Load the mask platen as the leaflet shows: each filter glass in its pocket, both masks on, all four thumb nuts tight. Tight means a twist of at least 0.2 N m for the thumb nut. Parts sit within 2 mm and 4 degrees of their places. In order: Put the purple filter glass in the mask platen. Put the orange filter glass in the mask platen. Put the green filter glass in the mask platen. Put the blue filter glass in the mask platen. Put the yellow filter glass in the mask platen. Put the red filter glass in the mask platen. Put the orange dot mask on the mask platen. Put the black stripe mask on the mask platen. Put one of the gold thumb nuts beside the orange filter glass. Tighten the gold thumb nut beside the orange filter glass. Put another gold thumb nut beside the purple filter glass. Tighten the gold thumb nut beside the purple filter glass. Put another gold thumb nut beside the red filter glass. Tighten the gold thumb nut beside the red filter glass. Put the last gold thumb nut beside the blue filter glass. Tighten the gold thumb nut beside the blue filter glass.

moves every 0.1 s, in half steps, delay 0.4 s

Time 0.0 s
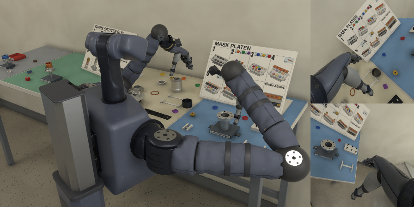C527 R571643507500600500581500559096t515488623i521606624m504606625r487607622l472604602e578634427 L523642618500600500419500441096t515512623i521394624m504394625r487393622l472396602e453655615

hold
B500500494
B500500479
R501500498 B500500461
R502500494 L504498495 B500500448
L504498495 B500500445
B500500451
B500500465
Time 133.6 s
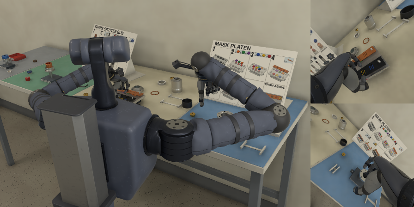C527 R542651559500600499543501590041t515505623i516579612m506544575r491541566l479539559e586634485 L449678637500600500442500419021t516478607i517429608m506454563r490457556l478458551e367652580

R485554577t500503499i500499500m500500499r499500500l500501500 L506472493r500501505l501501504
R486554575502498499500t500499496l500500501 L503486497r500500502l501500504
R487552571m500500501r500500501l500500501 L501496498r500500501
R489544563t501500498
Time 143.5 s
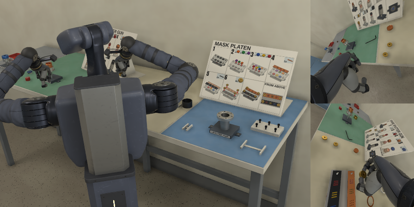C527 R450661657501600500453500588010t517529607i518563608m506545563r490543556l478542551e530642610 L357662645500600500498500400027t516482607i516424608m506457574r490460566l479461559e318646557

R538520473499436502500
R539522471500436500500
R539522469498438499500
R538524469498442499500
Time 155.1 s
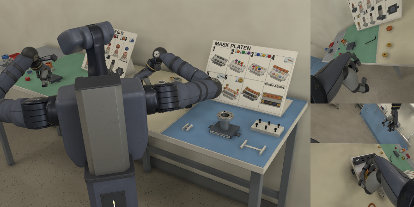C527 R472678636500600500400500495000t517540606i520549607m507545563r490543556l478542551e554655593 L357662644500600500498500400027t516482607i516424608m506457574r490460566l479461559e318646557

R482508505501498498500 L498504506
R464510505500496500500t500515493i502491494e478496519
R447510506500496500500t500515493e468502525
R447510511e464506525 L497504503
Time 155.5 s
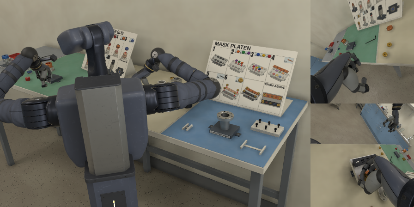C527 R471678637500600500400500495000t519540606i520549607m507545563r490543557l478542552e552655594 L357662644500600500498500400027t516482607i516424608m506457574r490460566l479461559e318646557

R463508521
R484508529
R514504526t500512493i502491494
R535500516 L502498501
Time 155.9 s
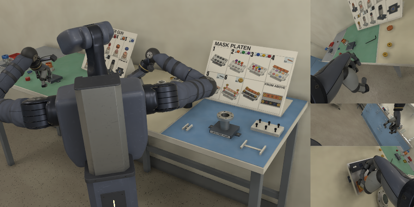C527 R463679637500600501400500493000t519541607i519550607m507545563r490543556l478542551e549655597 L356662644500600500498500400027t516482607i516424608m506457574r490460566l479461559e318646557

R549500509t500510494i502491495m500500501l501500501
R557504505t501508494i502491495r500499501
R555508503
R558512501498500499500t502510493i503487493
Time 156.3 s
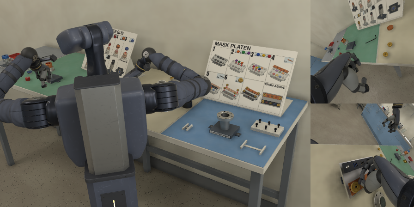C527 R461679642500600501400500492000t519543607i519552608m507545563r490543556l478542551e544655600 L356662644500600500499500400027t516482607i516424608m506457574r490460566l479461559e318646557

R569512498 L506498500
R569514492m500500499r500501499
R550514476l500500499
R520514464
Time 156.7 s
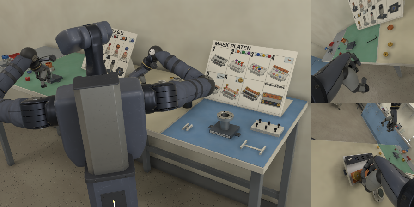C527 R469678644500600501400500492000t517547606i519556607m507545564r490542557l478542552e548654597 L355662644500600500499500400027t516482607i516424608m506457574r490460566l479461559e318646557

R486508469 L494502500
R460504479t502511493i502490494 L494500498
R448504479t502511494i502493495m500500501l500500501 L495500496
R441506474t501510496i501498497r500499501e483502516
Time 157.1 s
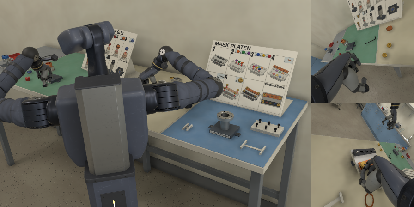C527 R482679642500600500400500493000t517542607i519552608m507545563r490543556l478542551e555654592 L358662645500600500498500400027t516482607i516424608m506457574r490460566l479461559e318646558

R451508482t500507497i500502498m500500502r500499502 L489506501
R480502497t500494501i499510500m500499505r500498504l500500501
R501494511t499484500i497519500m499501507r500498507l501499504 L506498502
R508494525t499484499i498519500m500499504l501498507 L508496500
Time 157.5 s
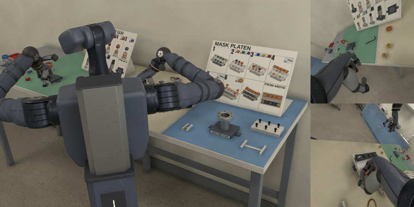C527 R476678637498600501400499493000t518539607i519549608m507545563r490543556l478542551e555654591 L358661644500600500498500400027t516482607i516424608m506457574r490460566l479461559e318646557

R503498528t498483499i498512500m500500502r500499504
R497500518m500499504r500500502 L499502504
Rt500497500r500500502
R502498501l500500501 L501498498
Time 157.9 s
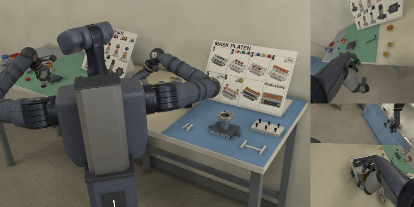C527 R471679637500600501400500492008t518531607i518564608m506545569r490541562l478541554e552654594 L357662644500600500498500400027t516482607i516424608m506457574r490460566l479461559e318646557

Rt500502500m500500501
hold
Rt500502500i500498500 L500502500
Rt501505500i501495500
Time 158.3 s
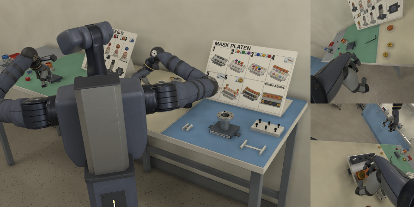C527 R471679640500600500400500492023t517520606i517572608m506544573r490540566l479540559e551654595 L357662645500600500498500400027t516482607i516424608m506457574r490460566l479461559e318646557

R502500499i501495500
Ri501495500
Rt500502500i500495500
Rt500502500i500495500
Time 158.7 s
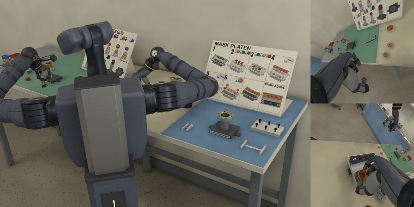C527 R471679641500600500400500493020t517522606i517571608m506544574r490540566l478539560e551654595 L357662645500600500498500400027t516482607i516424608m506457574r490460566l479461559e318646557

Rt500502500i500500499
Rt500503500i500501499
Rt500503499i501494498r500500499
Rt501510496i502486495m500500497r500500497l501500498
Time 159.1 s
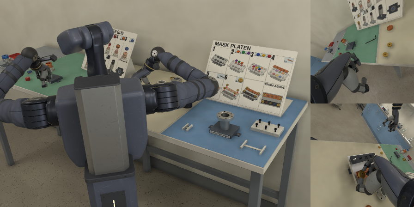C527 R471679640500600500400500493012t517527606i517565608m506544574r490540566l478539560e551654595 L357662645500600500498500400027t516482607i516424608m506457574r490460566l479461559e318646557

Rt502516492i504481490
Rt502517491i504481489m500500497r500500497l501500497
Rt502516493i504483491m500500497r500500497
R502500501500510500500t501514494i503485492m500500497r500500497l500500498
R501500498498526499500t500512494i500485492m500500497r500500497l500500498
R501500498500534500500t501515493i497484491m500500497r500500497l500500498
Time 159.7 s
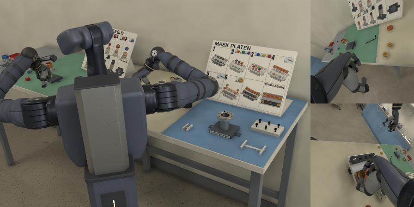C527 R471679640500600500400500493010t517529606i518563608m506544572r490540564l479540558e551654595 L356662644500600500498500400027t516482607i516424608m506457574r490460566l479461559e318646557

R501502504502538501500t505516492i501482490m500500497l500501498
R501502502500538500500t506518490i501480488m500500497r500501498l500501498
R502502499500538500500t505519490m500500497r500501498l500501498
R503502505500538500500m500501498l500501498
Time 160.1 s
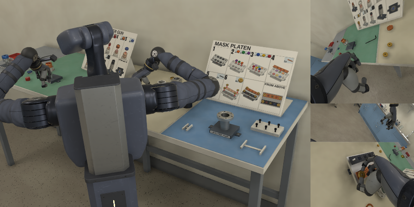C527 R471678640500600500400500501009t515529607i520564609m506544568r490540560l479540555e552654594 L357662644500600500498500400027t516482607i516424608m506457574r490460566l479461559e318646557

R504502507500538500500r499501499
R503502503500532500500
R502502501500522500500
R502502501500516500500t506519489i504481488r500502499
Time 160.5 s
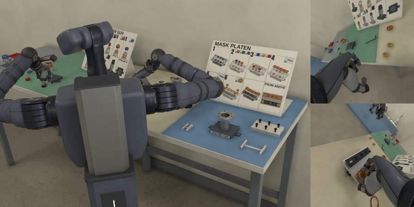C527 R471678639500600500404500528009t513529607i517564609m506544564r490541558l479541553e556653591 L357662644500600500498500400027t516482607i516424608m506457574r490460566l479461559e318646557

R502502501500514500500
R502502501500514500500
R502502501500512500500
R502502499500520500500e505490497
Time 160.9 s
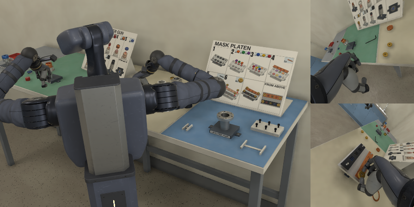C527 R472678640500600500413500549010t514529607i517563609m506545563r490541557l478541551e558653589 L356662644500600500498500400027t516482607i516424608m506457574r490460566l479461559e318646557

R502502499500532500500
R502502501500536500500t509519489
R504502501500538500500
R504502501500528500500
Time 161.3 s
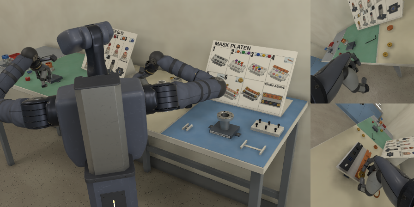C527 R472678640500600500418500557009t514529607i519563609m506545563r490543556l478541551e558653589 L356662644500600500498500400027t516482607i516424608m506457574r490460566l479461559e318646557

R500500500500486500500
hold
Rt511519489i502481489
hold
